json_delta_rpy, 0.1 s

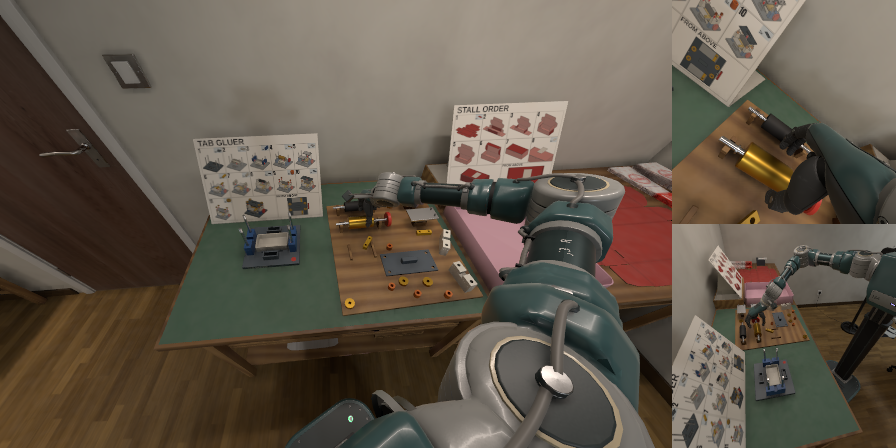R 546 -409 73, 1 1 -100, 92 -38 1, 61, tips 15 9 124, 24 86 125, 7 84 125, -10 40 66, -21 39 59. Base. Head -30 47. Camera 122 -46 624, 59 -34 -73, -50 -86 0

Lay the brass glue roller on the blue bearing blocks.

{"arm": {"position": {"x": -0.6, "y": -0.3, "z": -5.5}, "grip": 0.51, "thumb": {"thumb_x": 0.1, "thumb_y": 8.5, "thumb_z": -1.0}, "index": {"index_x": -1.1, "index_y": -3.3, "index_z": 0.0}, "middle": {"middle_x": 0.0, "middle_y": -5.0, "middle_z": -1.0}, "ring": {"ring_x": 0.1, "ring_y": 0.3, "ring_z": -1.8}, "little": {"little_x": -0.2, "little_y": 0.3, "little_z": -1.1}}}
